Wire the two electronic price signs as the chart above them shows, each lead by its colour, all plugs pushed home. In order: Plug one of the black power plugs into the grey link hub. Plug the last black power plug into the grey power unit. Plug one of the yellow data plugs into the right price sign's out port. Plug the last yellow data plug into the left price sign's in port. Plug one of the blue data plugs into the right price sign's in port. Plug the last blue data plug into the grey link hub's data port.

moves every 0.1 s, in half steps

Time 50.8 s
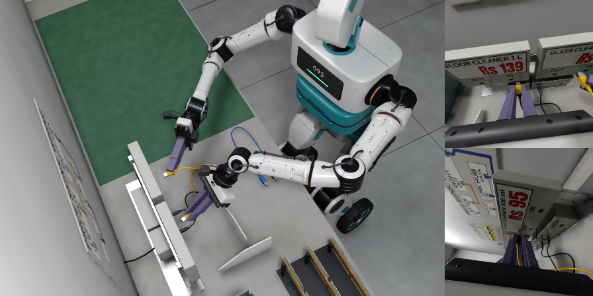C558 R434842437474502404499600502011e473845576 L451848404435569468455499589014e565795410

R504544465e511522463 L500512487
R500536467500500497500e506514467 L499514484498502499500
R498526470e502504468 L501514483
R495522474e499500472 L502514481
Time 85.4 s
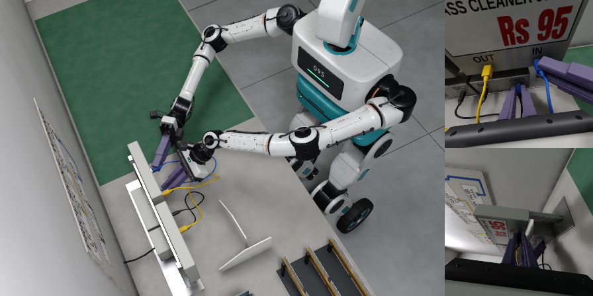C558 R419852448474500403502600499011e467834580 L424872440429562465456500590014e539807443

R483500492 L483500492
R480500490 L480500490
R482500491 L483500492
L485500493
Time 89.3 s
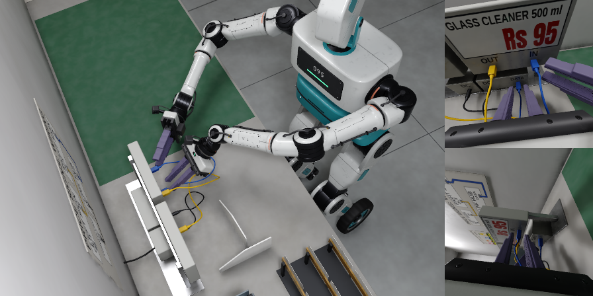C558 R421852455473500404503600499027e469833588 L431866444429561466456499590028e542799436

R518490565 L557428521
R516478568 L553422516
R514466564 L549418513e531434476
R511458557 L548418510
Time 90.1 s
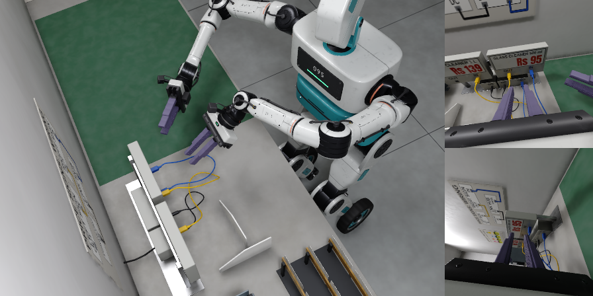C558 R425839479473500404503600499027e475820611 L451834449429561466456499590028e556775425

R502488514 L510478503
L503494500
hold
hold
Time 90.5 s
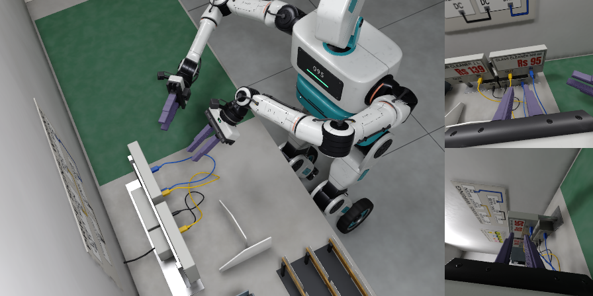C558 R426837481473500404503600499027e476818613 L453831450429561466456499590028e557774425

hold
hold
hold
hold
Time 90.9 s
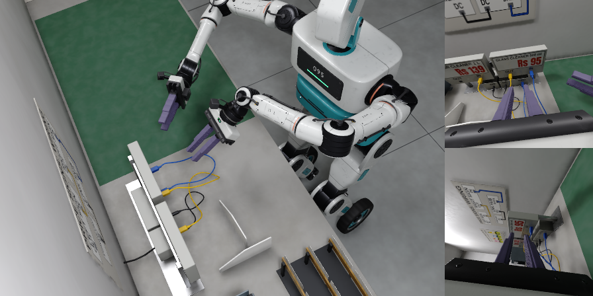C558 R426837481473500404503600499027e476818612 L453831450429561466456499590028e557774425

hold
hold
hold
hold
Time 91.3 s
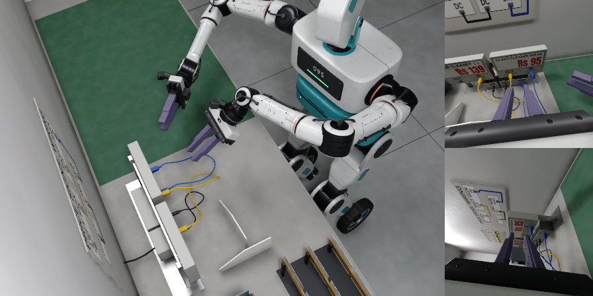C558 R426837481473500404503600499027e476818612 L453831450429561466456499590028e557774425

done
